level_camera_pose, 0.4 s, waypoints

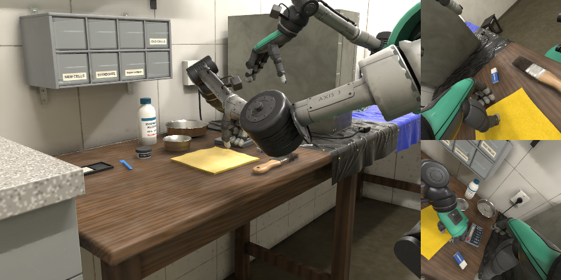R 151 92 1096, 0 100 0, -73 0 68, 96, tips 15 -12 123, 21 106 124, 4 106 125, -13 107 122, -28 104 102. L 61 259 1040, -3 100 -2, -74 -4 -67, 31, tips 15 -24 125, 21 -70 125, 4 -70 125, -12 -71 122, -27 -72 109. Camera 295, 0 23 97, 100 1 0
R538523524500600500427500568096t500500500i500500500m500500500r500500500l500500500 L515565510497600498426496433031t500500500i500500500m500500500r500500500l500500500

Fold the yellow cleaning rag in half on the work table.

L515570510497600498426496433031t500500501r500499500
